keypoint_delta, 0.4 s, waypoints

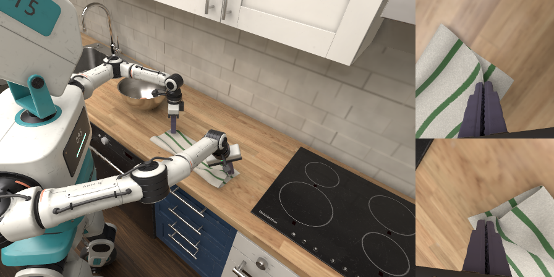R 180 766 708, 37 88 29, -92 39 -2, 2. L -85 768 948, 0 100 0, -8 0 100, 2. Camera 795, 7 64 76, 99 -11 0

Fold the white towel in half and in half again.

R501500499513494500488505499 L501501502500500515502500487
